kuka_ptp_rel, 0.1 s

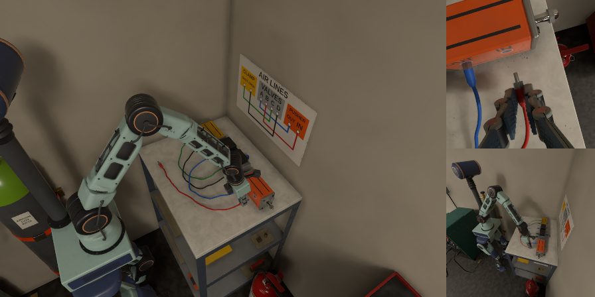R joints -6 34 -19 108 27 28 -31, 561 -76 937, 23 -1 -97, 0 -100 1, 13. Torso joints 401. Base. Camera 132 -599 1947, 37 59 -72, 86 -51 2

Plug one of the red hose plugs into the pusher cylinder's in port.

PTP_REL {A1 0.30, A2 0.74, A3 0.28, A4 -1.11, A5 -0.04, A6 0.28, A7 -0.14}
GRIP(0.2)
